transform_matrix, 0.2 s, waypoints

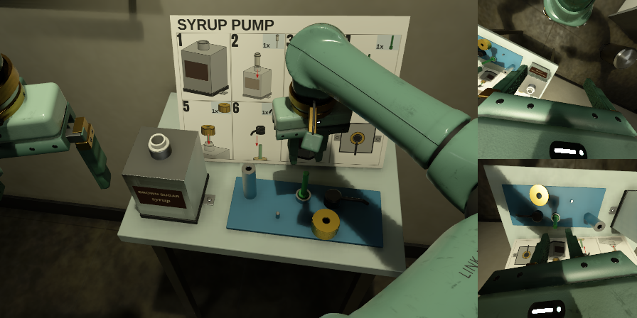R 485 -369 148, 0 0 -100, 0 100 0, 32. L 346 -39 337, 0 0 -100, 0 100 0, 110. Camera 74 -244 696, 61 -2 -79, -10 -99 -6
right matrix: -1.000 0.000 -0.004 0.485 0.000 1.000 0.003 -0.369 0.004 0.003 -1.000 0.148; gripper: 0.032
left matrix: -1.000 0.000 -0.001 0.346 0.000 1.000 0.000 -0.039 0.001 0.000 -1.000 0.337; gripper: 0.110

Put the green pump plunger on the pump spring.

right matrix: -1.000 0.001 0.001 0.484 0.001 1.000 0.001 -0.374 -0.001 0.001 -1.000 0.114
left matrix: -1.000 0.000 -0.001 0.347 0.000 1.000 0.000 -0.039 0.001 0.000 -1.000 0.337
